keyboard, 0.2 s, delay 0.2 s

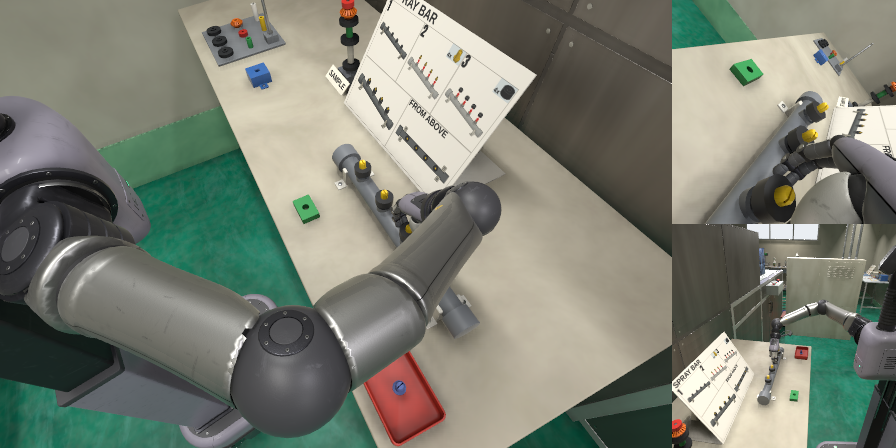R 87 544 339, 1 100 -1, -42 1 91, 44, tips 13 10 104, 20 67 105, 6 67 105, -9 34 55. Base. Camera 629, -7 83 55, 100 8 0

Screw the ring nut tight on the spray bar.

> a1 q24 x1
